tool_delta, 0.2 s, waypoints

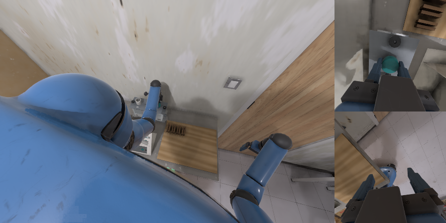R 516 720 180, 0 100 0, 79 0 -62, 94. L -81 767 609, 0 100 0, -23 0 -97, 44. Base. Head 38 55. Camera 936, 0 82 57, 100 0 0

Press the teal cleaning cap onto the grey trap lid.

R500500500 L500500504501500500490 B500500500
